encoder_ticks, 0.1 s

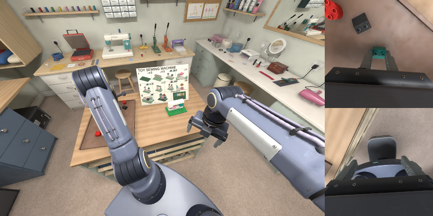R joints -78 24 -36 99 -1 75 43, 308 29 262, 0 0 -100, 0 -100 0, 110. L joints 52 27 -12 87 -5 48 -79, 277 623 39, 0 0 -100, -34 -94 0, 30. Torso joints 530. Base. Camera 36 47 691, 54 37 -75, 57 -82 0
1156,2322,1640,3177,2041,2901,2543,110,2639,2360,1909,3038,1991,2596,1150,30,530,0,0,2048

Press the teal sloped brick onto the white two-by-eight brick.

1156,2322,1640,3177,2041,2901,2543,110,2629,2327,1907,3027,1985,2641,1154,1,530,0,0,2048
